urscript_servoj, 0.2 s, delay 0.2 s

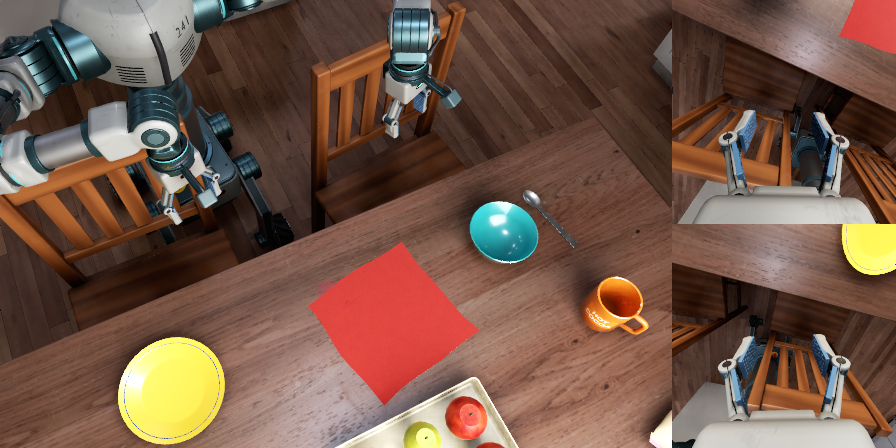R joints 132 31 -87 98 -70 98 -119, 514 -94 966, 10 4 -99, 15 -99 -2, 71. L joints 138 54 -101 93 103 -102 51, 552 335 948, 9 6 -99, 23 -97 -4, 70. Torso joints 148. Camera 1042 -183 1856, -36 27 -89, 55 84 3
servoj([2.3012, 0.5435, -1.5216, 1.7116, -1.2266, 1.7118, -2.0839]) # right
rq_move(66) # right
servoj([2.4027, 0.9456, -1.7578, 1.6299, 1.7904, -1.7761, 0.8962]) # left
rq_move(69) # left
set_torso([0.148])

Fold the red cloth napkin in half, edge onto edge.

servoj([2.1865, 0.4257, -1.5712, 1.5584, -1.4138, 1.5381, -2.2879]) # right
rq_move(104) # right
servoj([2.3073, 0.7997, -1.8107, 1.5575, 1.6589, -1.6217, 1.1441]) # left
rq_move(109) # left
set_torso([0.149])
